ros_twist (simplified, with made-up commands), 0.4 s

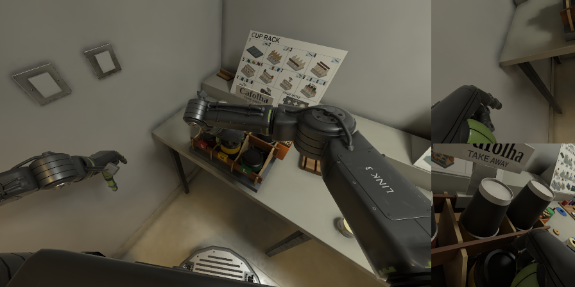R 511 13 125, 16 -1 -99, 25 -97 5, 49, tips 14 5 124, 16 92 127, 6 45 63, -10 43 56, -22 42 51. L 335 383 96, 0 0 -100, -98 -17 0, 61, tips 15 5 125, 15 -99 126, 6 -43 74, -10 -40 66, -21 -39 60. Base. Head 8 50. Camera 99 14 602, 63 9 -77, 14 -99 0

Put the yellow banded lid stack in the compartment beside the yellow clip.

right_twist: {linear: {x: -0.002, y: -0.002, z: -0.044}, angular: {x: 0.00, y: 0.00, z: 0.00}}
right_gripper: {position: 0.034}
right_thumb: {thumb_x: 0.000, thumb_y: 0.000, thumb_z: 0.000}
right_index: {index_x: 0.000, index_y: 0.000, index_z: 0.000}
right_middle: {middle_x: 0.000, middle_y: 0.000, middle_z: 0.000}
right_ring: {ring_x: 0.000, ring_y: 0.000, ring_z: 0.000}
right_little: {little_x: 0.000, little_y: 0.000, little_z: 0.000}
left_twist: {linear: {x: -0.001, y: 0.000, z: 0.000}, angular: {x: 0.00, y: 0.00, z: 0.00}}
left_gripper: {position: 0.060}
left_thumb: {thumb_x: 0.000, thumb_y: 0.000, thumb_z: 0.000}
left_index: {index_x: 0.000, index_y: 0.000, index_z: 0.000}
left_middle: {middle_x: 0.000, middle_y: 0.000, middle_z: 0.000}
left_ring: {ring_x: 0.000, ring_y: 0.000, ring_z: 0.000}
left_little: {little_x: 0.000, little_y: 0.000, little_z: 0.000}
cmd_vel: {linear: {x: 0.000, y: 0.000}, angular: {z: 0.000}}
head: {pan: 0.00, tilt: 0.00}
